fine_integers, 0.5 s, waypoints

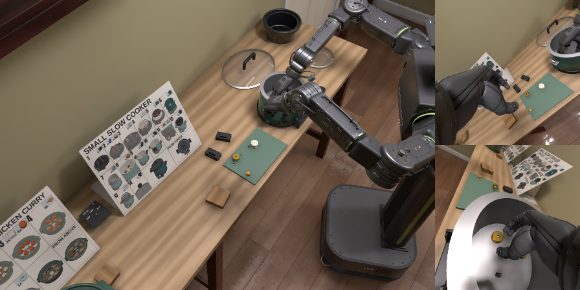R 545 -94 82, -8 13 -99, 83 56 1, 33, tips 12 17 104, 20 62 105, 5 62 105, -8 34 56, -18 32 50. L 563 199 320, -1 -1 -100, -87 49 0, 20, tips 13 -17 104, 13 -62 105, 6 -37 62, -9 -34 55, -19 -34 49. Base. Camera 568 1144 1399, 12 -59 -80, -98 -19 0
54537,-9370,8235,-14043,-26542,-1199,3257,1249,1695,10417,1976,6222,10480,531,6202,10480,-815,3382,5557,-1828,3239,4966,56291,19866,31973,15763,-27081,42,1970,1289,-1691,10401,1304,-6168,10526,564,-3674,6197,-861,-3396,5537,-1861,-3357,4929,0,0,0

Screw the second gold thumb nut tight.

54431,-7761,6835,-14040,-26544,-1198,3295,1261,1662,10422,1976,6166,10485,534,6207,10538,-797,3390,5584,-1816,3232,4961,56302,19922,31985,15719,-27172,-17,2027,1352,-1631,10399,1385,-6130,10525,565,-3675,6207,-865,-3396,5540,-1846,-3357,4940,-83,-16,-1
